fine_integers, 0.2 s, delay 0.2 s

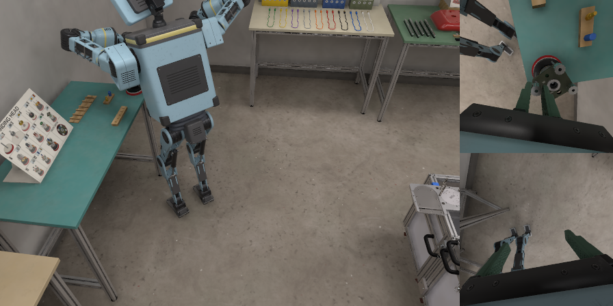R 330 -332 992, 0 1 -100, 0 -100 -1, 110. L 344 95 970, 0 0 -100, 90 44 0, 20. Base. Camera -1572 639 2107, 61 -38 -70, -55 -84 -2
32961,-33181,99232,-31300,6,74,11000,34370,9522,96951,16549,26668,36,2039,0,0,0

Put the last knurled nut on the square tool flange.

32967,-33175,99221,-31300,6,77,11000,34323,9525,96637,16552,26655,-2,42,2,4,1
